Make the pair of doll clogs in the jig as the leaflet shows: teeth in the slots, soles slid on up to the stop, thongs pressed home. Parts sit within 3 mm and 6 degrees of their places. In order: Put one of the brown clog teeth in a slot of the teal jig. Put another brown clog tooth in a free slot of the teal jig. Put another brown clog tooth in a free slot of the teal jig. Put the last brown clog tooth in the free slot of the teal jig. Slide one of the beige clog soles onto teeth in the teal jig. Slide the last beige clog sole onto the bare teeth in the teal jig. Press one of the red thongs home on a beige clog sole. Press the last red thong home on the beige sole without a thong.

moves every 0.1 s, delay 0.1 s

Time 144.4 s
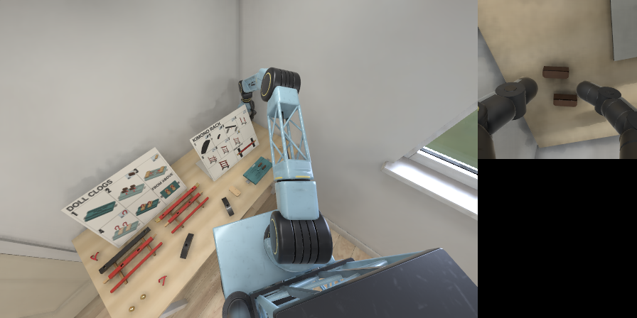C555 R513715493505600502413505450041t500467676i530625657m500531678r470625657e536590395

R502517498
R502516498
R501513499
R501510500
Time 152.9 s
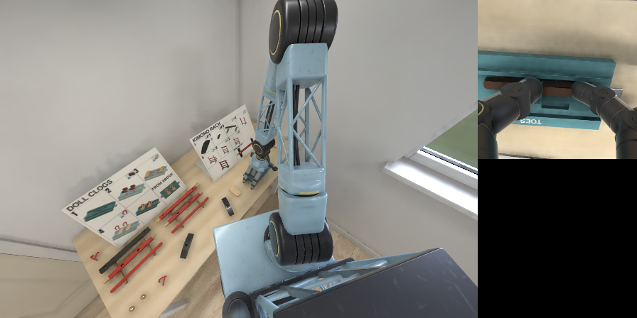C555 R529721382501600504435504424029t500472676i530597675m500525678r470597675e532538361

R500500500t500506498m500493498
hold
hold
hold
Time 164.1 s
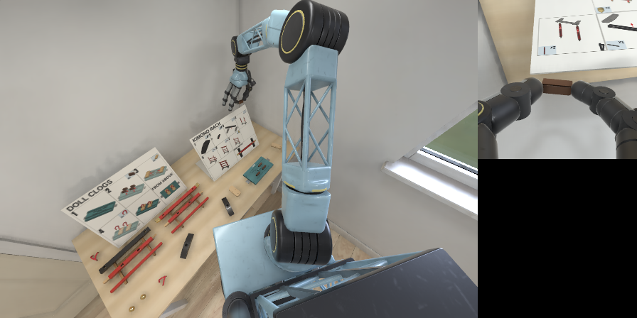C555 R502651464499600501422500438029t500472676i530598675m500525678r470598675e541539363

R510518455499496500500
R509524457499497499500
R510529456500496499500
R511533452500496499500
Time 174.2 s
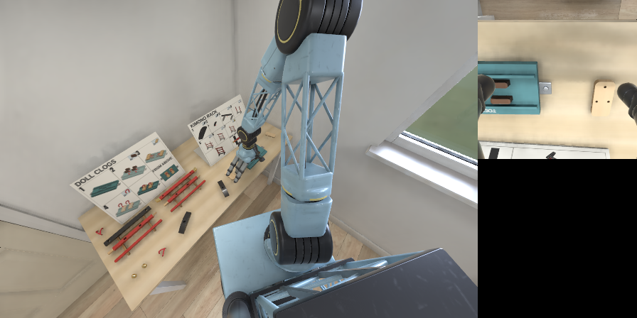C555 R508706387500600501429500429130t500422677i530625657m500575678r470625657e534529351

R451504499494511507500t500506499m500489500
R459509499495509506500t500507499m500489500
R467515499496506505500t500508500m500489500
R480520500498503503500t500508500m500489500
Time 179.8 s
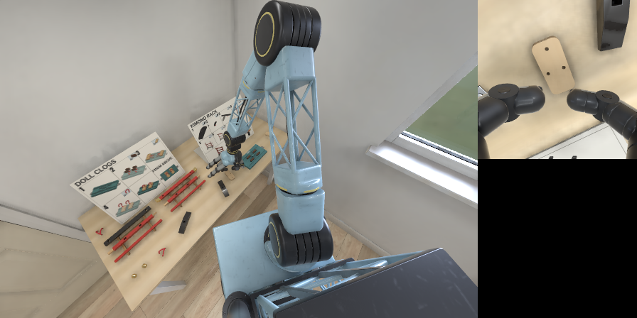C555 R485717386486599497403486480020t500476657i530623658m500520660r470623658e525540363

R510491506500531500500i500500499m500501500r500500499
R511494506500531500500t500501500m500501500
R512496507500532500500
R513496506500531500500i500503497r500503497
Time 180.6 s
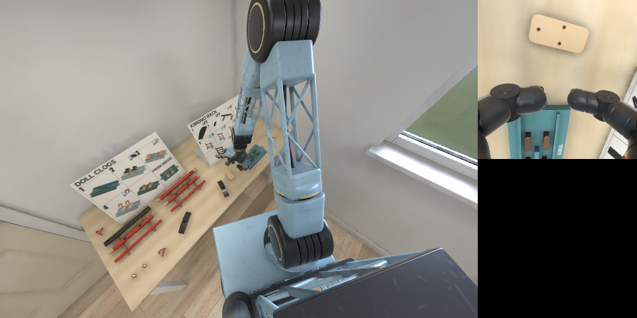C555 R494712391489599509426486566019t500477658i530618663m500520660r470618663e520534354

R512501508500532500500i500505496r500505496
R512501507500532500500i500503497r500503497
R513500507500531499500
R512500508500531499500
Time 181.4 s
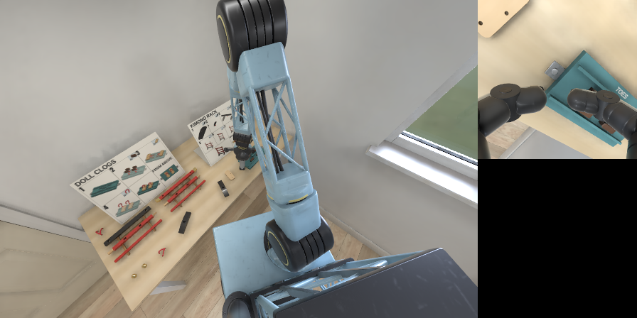C555 R505712398501599514509486599020t500477658i530625657m500520660r470625657e505535350

R512501509500530499500e468510494
R512502508500528499500e471512496
R511504507500524499500e475513499
R511505507500520500500e479513502
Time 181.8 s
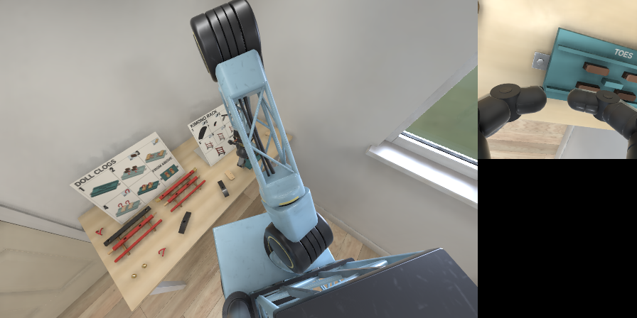C555 R510712402507599512550487586020t500477658i530625657m500520660r470625657e493538348

R510509506500515500500e487513507
R508515505500508499500
R505516504
R502511501
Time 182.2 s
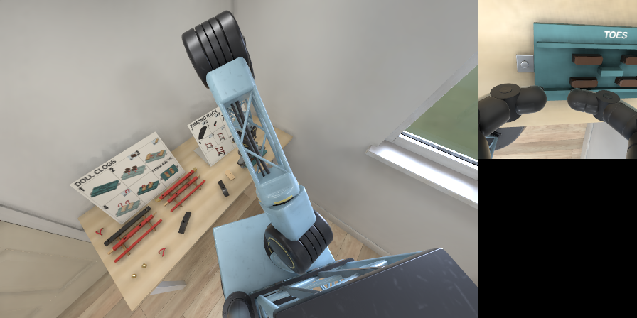C555 R514717404509599510564487575020t500477658i530625657m500520660r470625657e487544351

R501505499
hold
R500500500
hold
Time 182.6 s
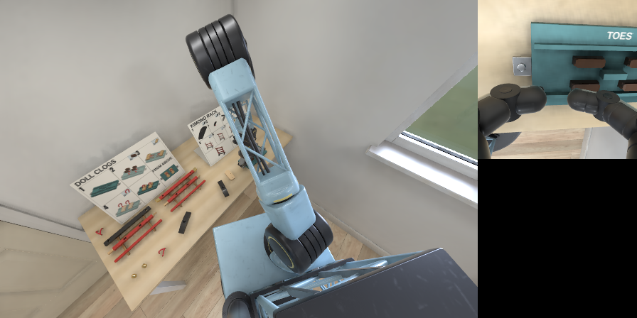C555 R514719404509599510564486576020t500477658i530625657m500520660r470625657e488546353

hold
hold
R501496500t500497500m500504500
R501491500t500493500m500507500
R499487499500497500500t500490501m500510500
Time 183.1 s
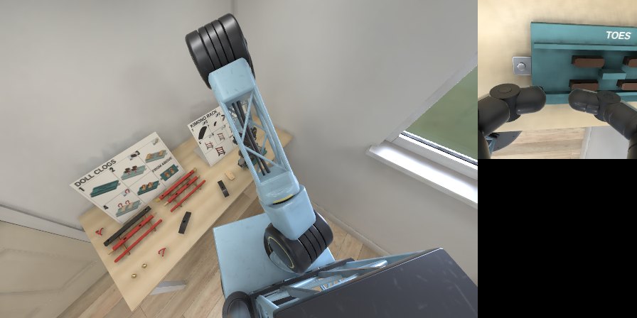C555 R514718404509599510564486576023t500476658i530625657m500522660r470625657e488545353

R496486498500492500500t500491500m500509500
R494488497500486500500
R492491495500480501500t500496500
R491495493499474501500
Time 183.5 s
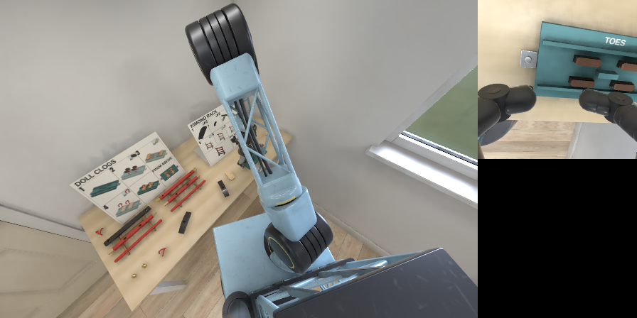C555 R512713403507599512552486584042t500467658i530625657m500532660r470625657e490541349

R489496492499471500500
R488498492500470500500
R489498492500470501500
R491499492499469501500
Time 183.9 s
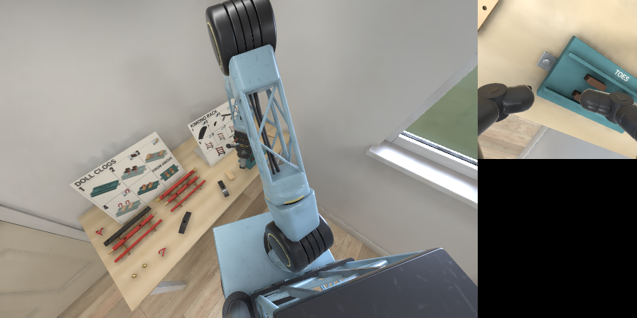C555 R508712400502599513513487598044t500465658i530625657m500532660r470625657e500536349

R491500493499469500500
R490500493499470500500
R491500493499470501500
R492500493499470501500
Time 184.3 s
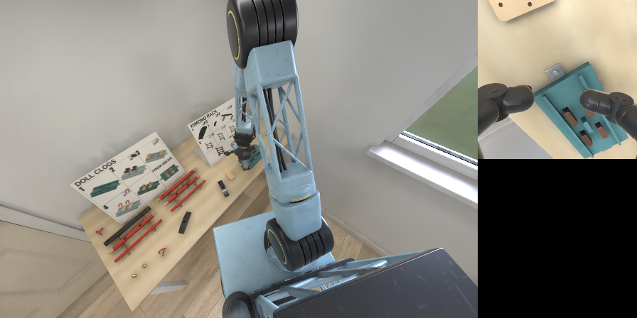C555 R503712396496599511463488592044t500465658i530625657m500532660r470625657e512534351

R492501493499470500500
R491500493499470500500
R491500494499470500500
R491499495499470500500
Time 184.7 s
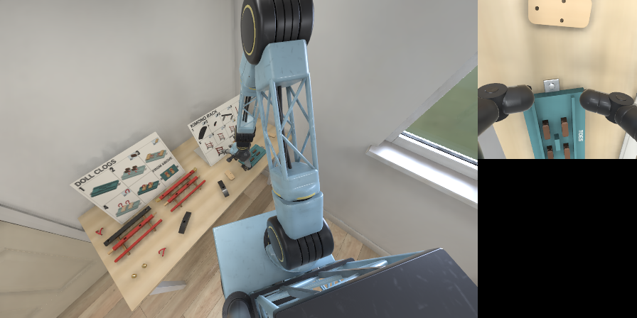C555 R500712394492599508430489571044t500465658i530625657m500532660r470625657e517533353

R491500494500470500500
R491500494500470500500
R491500493499470500500
R490500494499470500500
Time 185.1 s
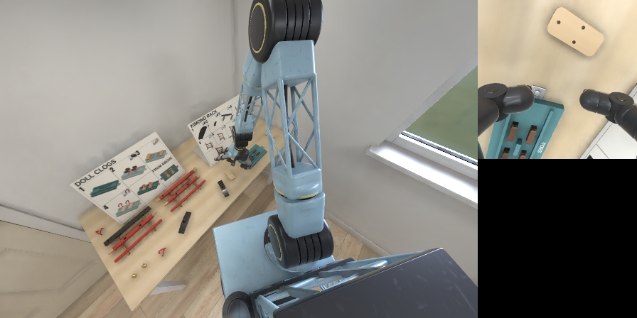C555 R495712391490599504406490533044t500465658i530625657m500532660r470625657e521534355

R489500494500470500500e504502504
R489500494500470500500e502502503
R488500492500470500500
R489501492500471500500
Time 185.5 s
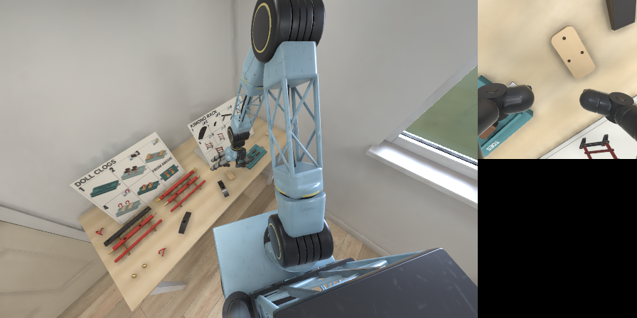C555 R490712388490600499402490484044t500465658i530625657m500532660r470625657e523535356

R489501493500473500500
R490502493500476499500
R491503494500480499500
R491506494500485500500
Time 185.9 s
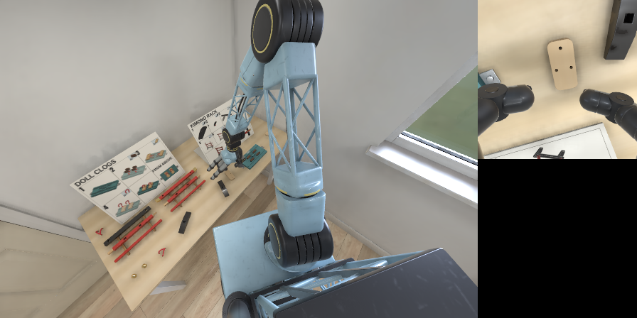C555 R487712385492600496412491453044t500465658i530625657m500532660r470625657e523536357

R492508495500490500500
R495509497500495500500
R498509500
R500507501
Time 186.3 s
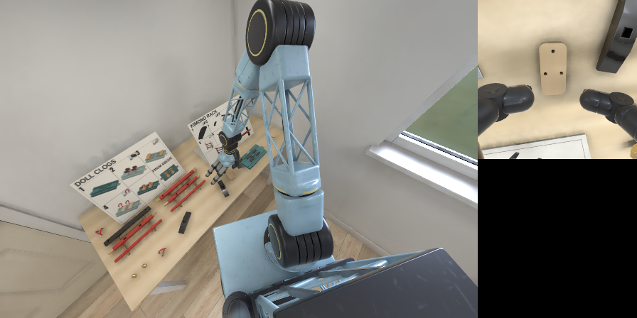C555 R484716383493600495419491442044t500465658i530625657m500532660r470625657e521538360

hold
hold
hold
hold
R500507500
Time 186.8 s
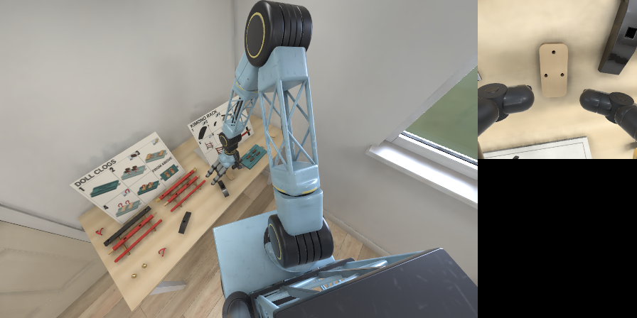C555 R484717384493600495419491442044t500465658i530625657m500532660r470625657e520540361

R500516500
R500521500
R500520500
R500515500
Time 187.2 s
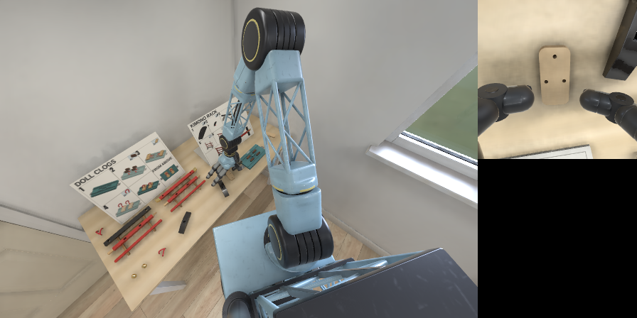C555 R484723384493600495419491442044t500465658i530625657m500532660r470625657e518544364

R500510500
R500504500
hold
hold
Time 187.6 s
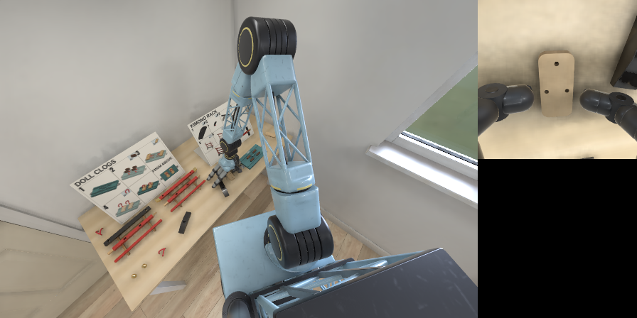C555 R484727384493600495419491442044t500465658i530625657m500532660r470625657e515547367

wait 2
R500501500t500501500m500497500
Rt500504500m500493500
Rt500508500m500490500
R500500500t500510500m500495500
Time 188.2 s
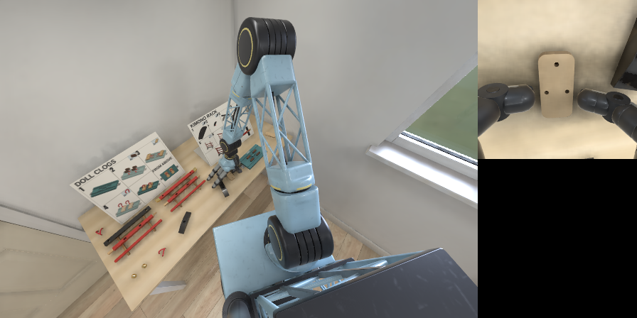C555 R484727384493600495419491442037t500467658i530625657m500528660r470625657e515548367

Rt500504500m500495500
Rt500502500m500496500
Rt500502500
Rt500499499i500498502m500498499r500498502
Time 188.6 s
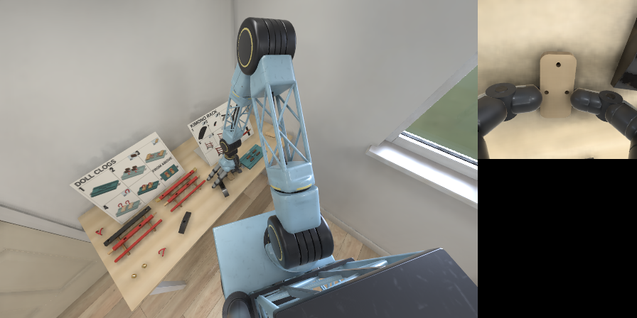C555 R484727384493600495419491442026t500473658i530625657m500523661r470625657e515548367

Ri500493506m500498498r500493506
Rt500502499i500493506m500496498r500493506
Ri500493506r500493506
Ri500494504r500494504
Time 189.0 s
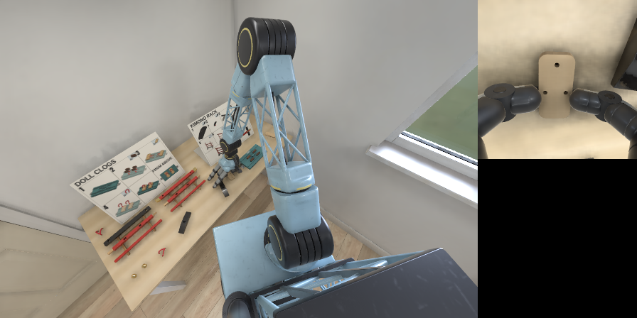C555 R484727384493600495419491442026t500472658i530619662m500522660r470619662e515548367

Ri500496503r500496503
Rt500502499
Ri500497502r500497502
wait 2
R500498500
R500495500500501500500
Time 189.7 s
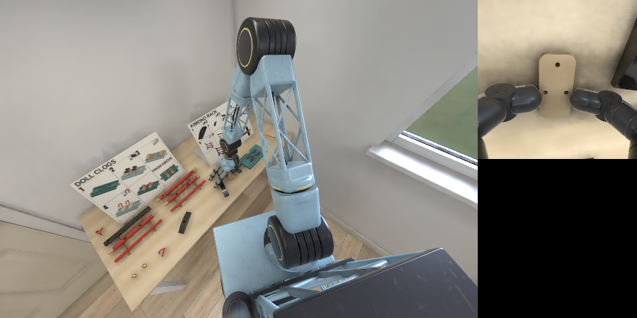C555 R484727384493600495419491442026t500473658i530611667m500522660r470611667e515548367

R500489499500503500500
R499485498500506500500
R500483500500512500500
R501484501500519500500
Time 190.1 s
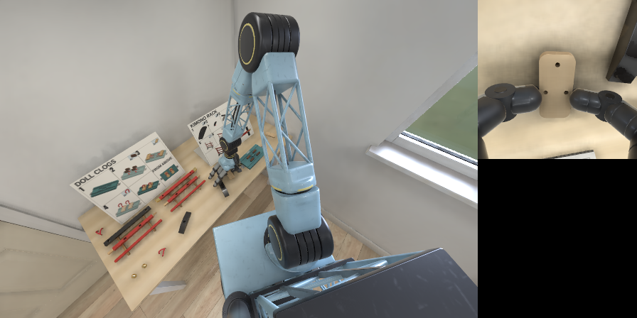C555 R484723383493600495416491446026t500473658i530611667m500522660r470611667e516544365

R504484503500526500500
R506484504499530500500
R508486506499531500500
R510489506500531500500
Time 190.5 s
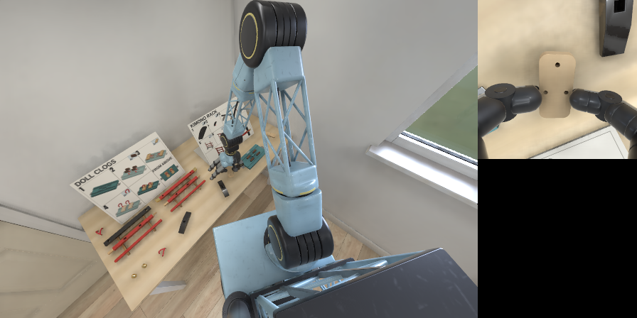C555 R485717385491600498403491478026t500473658i530611667m500522660r470611667e517538359

R510491507500531500500
R511493508500532500500
R512495509500532500500
R511497508500531500500
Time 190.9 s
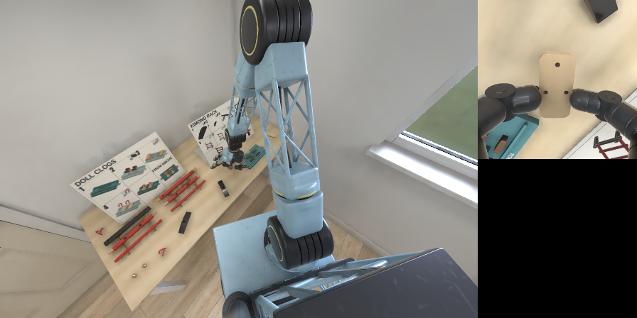C555 R489713388491600502403491524026t500473658i530611667m500522660r470611667e516535354

R511498507500531499500
R511500508500531499500
R510500508500531500500
R510500508500531500500
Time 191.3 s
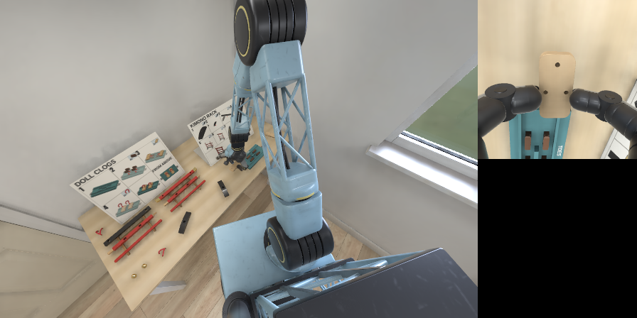C555 R494712391493600505424491565026t500473658i530611667m500522660r470611667e513534352

R511500508500532499500
R511500508500532499500e480502494
R511500508501531500500e481502495
R512500508501531500500e482503496
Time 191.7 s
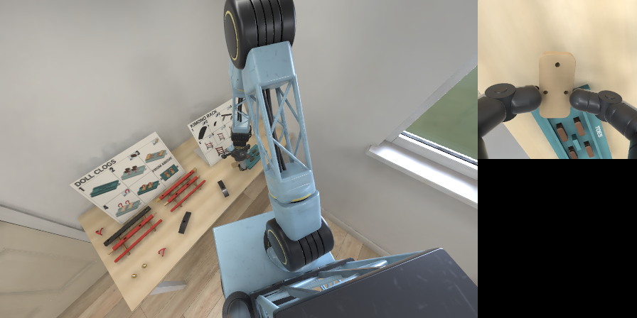C555 R499712395496600507462492592026t500473658i530611667m500522660r470611667e507534350

R512501508500531499500e481504497
R513501509500531499500e481506497
R513501509500531499500e480507497
R513501509500531500500e479508498
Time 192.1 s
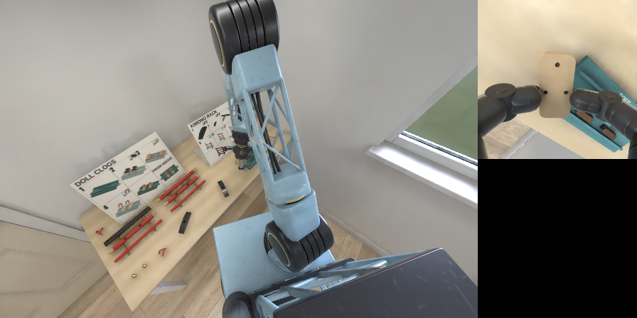C555 R504712398500600509507491599026t500473658i530611667m500522660r470611667e500536349

R512502510500529500500e479509500
R512503510500526499500e481510501
R512505508500523499500e485511503
R510506507501519500500e489510505
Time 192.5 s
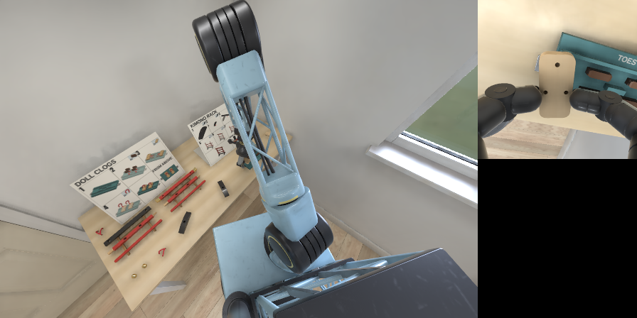C555 R509713402504600507548492587026t500473658i530611667m500522660r470611667e493540349

R508511504501511500500e495511510
R506515503500504499500e501511513
R503513502e503509511
R501508501e502505507
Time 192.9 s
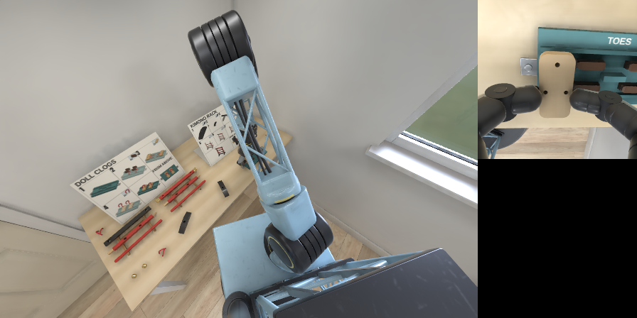C555 R513718404506600507564491577026t500473658i530611667m500522660r470611667e490544353

Re501502503
hold
hold
hold
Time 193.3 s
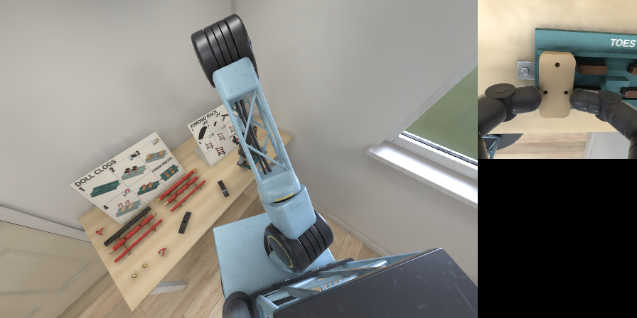C555 R513720405506600507564491577026t500473658i530611667m500522660r470611667e490546355

R500500500
R500500500500501501500
hold
R500500500500500500500
hold
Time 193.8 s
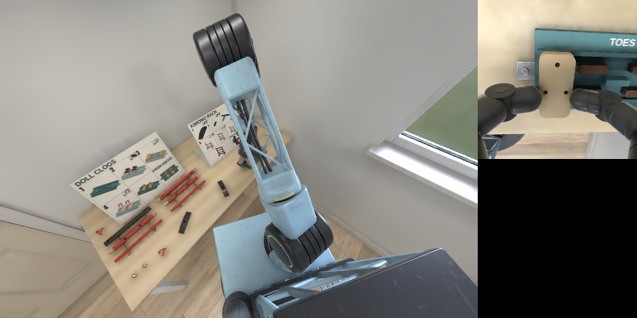C555 R513720405505600507564492576026t500473658i530611667m500522660r470611667e491546355

hold
R501500501
R501502502
R500504503499501501500
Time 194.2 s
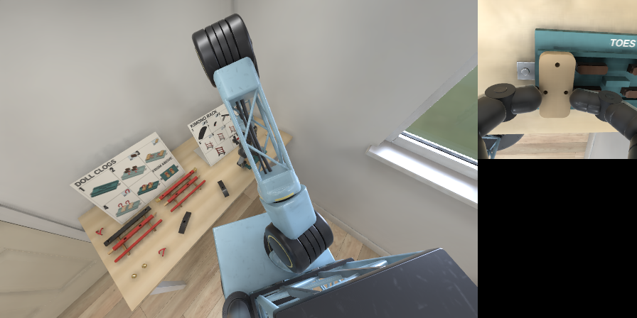C555 R513720405505600507564491576026t500473658i530611667m500522660r470611667e491546355

R500505503
R501505502
R501504501
R500503501
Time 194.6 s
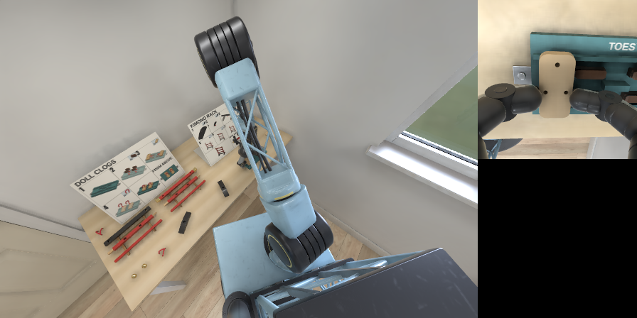C555 R513722406505600505565493576026t500473658i530611667m500522660r470611667e492547357

R501501502
R502500503
R503500504
R504500505
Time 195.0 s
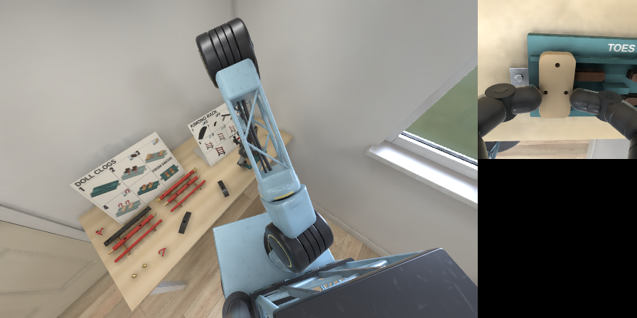C555 R513722407505600506565493576026t500473658i530611667m500522660r470611667e492548358

R504500505
R504500504
R503500503
R504500504
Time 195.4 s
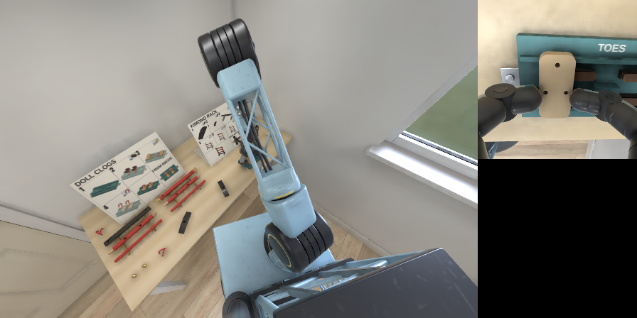C555 R515722408505600506565493576026t500473658i530611667m500522660r470611667e493549359

R504500504
R504500504
R503500504
R503500505
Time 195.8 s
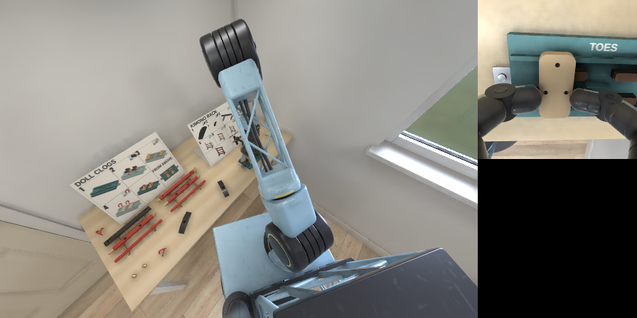C555 R516722410505600506565493576026t500473658i530611667m500522660r470611667e494549360

R504500505
R504499505
R504499505
R504500504
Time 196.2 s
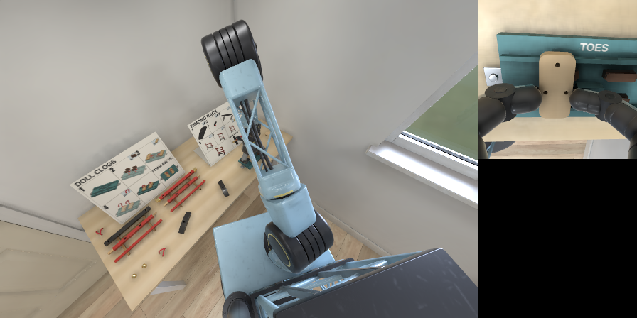C555 R518722412505600506565493576026t500473658i530611667m500522660r470611667e494550361

R504501504
R504500504
R503500504
R499500499i500499501
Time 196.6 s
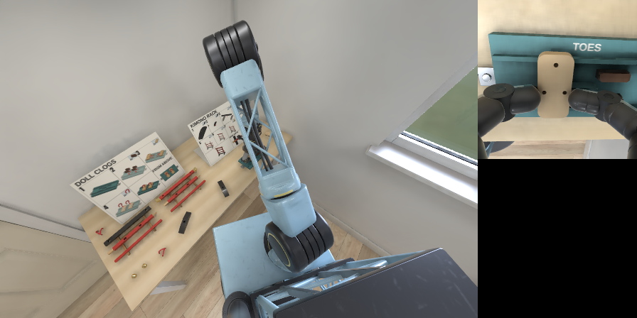C555 R519722413504600505565493576026t500471658i530611667m500520660r470611667e495550362

hold
Rt500504499m500499500
hold
R501500501m500499500
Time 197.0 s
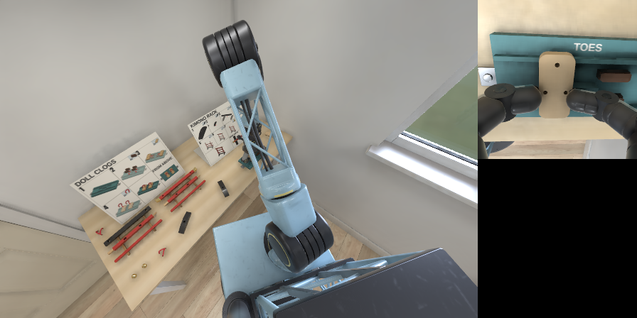C555 R519722413505600506565493576023t500472658i530611668m500519659r470611667e495550362

hold
Rt500502499i500501499
Rt500499500i500506495m500506501r500505496
Rt500494500i500512491m500512501r500511492
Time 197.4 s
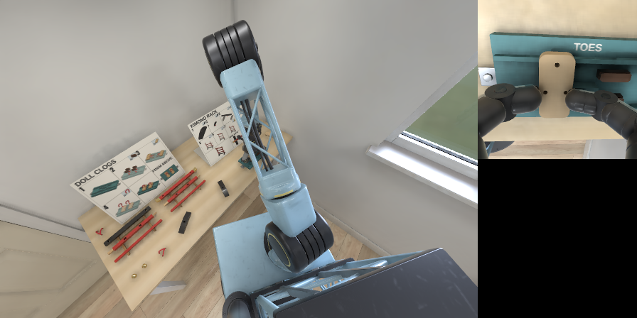C555 R519722413505600506565493576022t500472658i530611668m500518659r470611667e495550362

Rt500493501i500513490m500514501r500512490
Rt500494500r500508493
hold
R500500499r500503497
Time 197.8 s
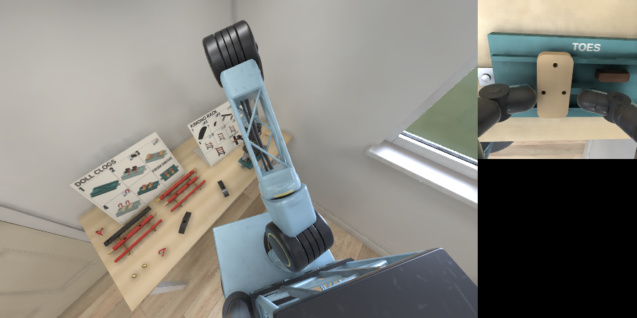C555 R519722413505600506565493576041t500467659i530624658m500531660r470621660e495550362

Rr500503497
R500500499r500503497
R499499499r500503497
R499497499r500503497
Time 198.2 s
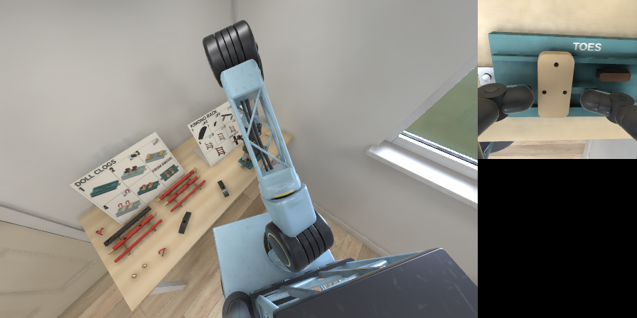C555 R519722413505600506565493576045t500465658i530625657m500533660r470619662e495550362

R499493499r500503497
R500489500499502500500
R501483502499505500500
R503482506500510500500
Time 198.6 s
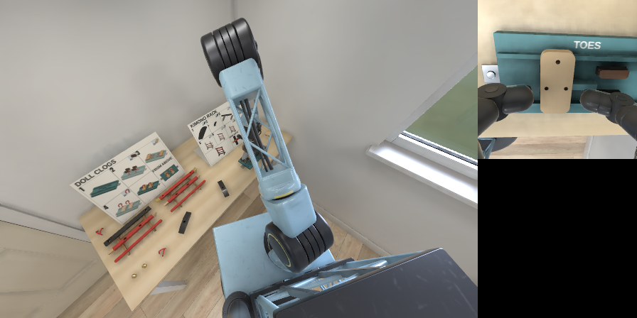C555 R519720413505600505565493575045t500465658i530625657m500533660r470616664e494548360

R507484512500516500500r500506495
R512489518500522500500
R514493522500527500500
R515496522499529500500r500505496
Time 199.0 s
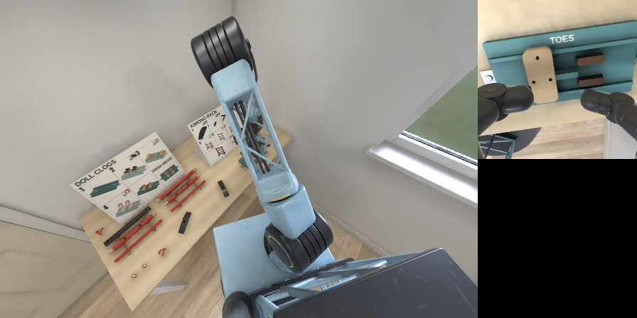C555 R521713417505600504580493559045t500465658i530625657m500533660r470617663e489548357

R515499522499530500500r500505496
R515500522500530500500r500505496
R514500520501530500500r500504496e487522511
R514500519501530500500e488522511
